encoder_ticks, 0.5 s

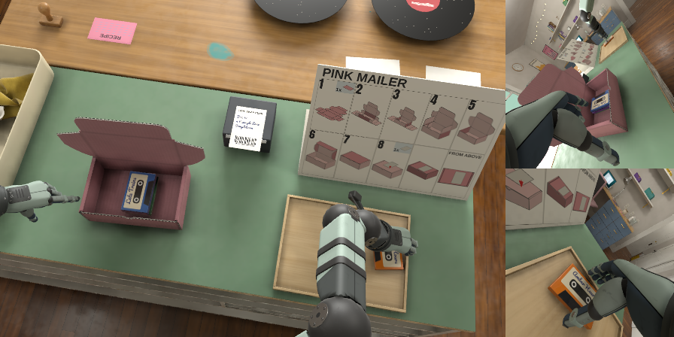R joints 129 38 7 75 59 -9 24, 484 -576 38, 0 0 -100, 1 -100 0, 76, tips 12 -5 105, 18 83 105, 3 83 105, -11 83 102. L joints 139 42 30 101 6 -32 -78, 527 157 139, 8 -16 -98, -41 90 -18, 61, tips 13 11 103, 13 -89 104, 5 -37 62, -8 -33 56. Torso joints 618. Base. Camera 224 -263 1100, 38 0 -92, 1 -100 1
3515,2485,2128,2898,2725,1947,2322,76,12,-5,105,18,83,105,3,83,105,-11,83,102,3634,2529,2393,3195,2121,1681,1159,61,13,11,103,13,-89,104,5,-37,62,-8,-33,56,618,0,0,2048

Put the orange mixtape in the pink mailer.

3514,2484,2129,2901,2725,1949,2325,76,13,-5,105,18,83,105,3,84,105,-11,84,102,3633,2529,2393,3195,2121,1680,1160,61,13,10,104,13,-89,104,5,-37,63,-8,-33,56,618,0,0,2048
